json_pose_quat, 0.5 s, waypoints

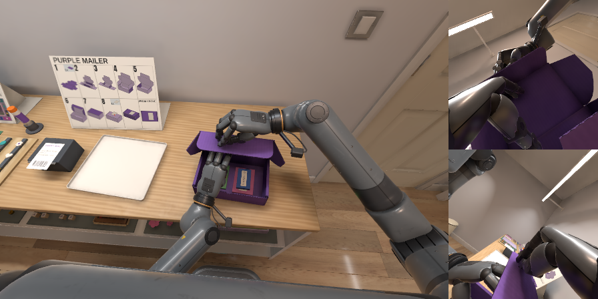R 452 35 1066, -4 65 -76, -5 76 65, 0, tips 14 44 122, 24 49 124, 6 51 125, -13 51 121. L 470 23 953, 91 -27 -30, -29 8 -95, 96, tips 17 13 122, 29 -104 124, 6 -107 125, -18 -109 120. Base. Camera 123 6 1479, 59 5 -81, 8 -100 0
{"right": {"position": [0.452, 0.035, 1.066], "rotation": [0.009, 0.029, -0.938, -0.345], "gripper": 0.000, "thumb": [0.014, 0.044, 0.122], "index": [0.024, 0.049, 0.124], "middle": [0.006, 0.051, 0.125], "ring": [-0.013, 0.051, 0.121]}, "left": {"position": [0.470, 0.023, 0.953], "rotation": [0.353, -0.485, 0.645, -0.473], "gripper": 0.096, "thumb": [0.017, 0.013, 0.122], "index": [0.029, -0.104, 0.124], "middle": [0.006, -0.107, 0.125], "ring": [-0.018, -0.109, 0.120]}, "base": [0.000, 0.000, 0.000]}

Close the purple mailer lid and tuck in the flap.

{"right": {"position": [0.448, 0.035, 1.050], "rotation": [0.011, 0.029, -0.939, -0.343], "thumb": [0.020, 0.068, 0.110], "index": [0.023, 0.035, 0.117], "middle": [0.006, 0.043, 0.120], "ring": [-0.013, 0.052, 0.121]}, "left": {"position": [0.472, 0.023, 0.951], "rotation": [0.354, -0.480, 0.646, -0.477], "index": [0.029, -0.107, 0.123]}}
